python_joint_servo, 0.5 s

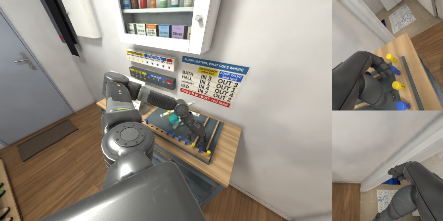R joints 125 23 -74 55 -100 102 -148, 540 -176 609, -1 0 -100, 100 0 -1, 96, tips 15 -12 123, 21 106 124, 4 106 125, -13 107 122, -28 104 102. L joints 79 93 -103 122 96 -36 -31, 322 333 107, 0 0 -100, -64 77 0, 32, tips 15 -23 124, 24 -70 126, 6 -70 126, -10 -41 66, -21 -39 60. Torso joints 396. Base. Head 65 40. Camera 27 79 637, 32 69 -65, 90 -43 0
right.servo_j([2.188, 0.395, -1.297, 0.966, -1.740, 1.774, -2.591])
right.gripper.move(0.096)
right.move_thumb(0.015, -0.012, 0.123)
right.move_index(0.021, 0.106, 0.124)
right.move_middle(0.004, 0.106, 0.125)
right.move_ring(-0.013, 0.107, 0.122)
right.move_little(-0.028, 0.104, 0.102)
left.servo_j([1.382, 1.615, -1.795, 2.124, 1.683, -0.625, -0.537])
left.gripper.move(0.032)
left.move_thumb(0.015, -0.023, 0.124)
left.move_index(0.024, -0.070, 0.126)
left.move_middle(0.006, -0.070, 0.126)
left.move_ring(-0.010, -0.041, 0.066)
left.move_little(-0.021, -0.039, 0.060)
torso.move(0.396)
base.move(0.000, 0.000, 0.000)
head.move(1.131, 0.706)

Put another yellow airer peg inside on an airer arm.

left.servo_j([1.363, 1.603, -1.810, 2.110, 1.679, -0.596, -0.549])
left.move_thumb(0.015, -0.023, 0.125)
left.move_ring(-0.010, -0.041, 0.065)
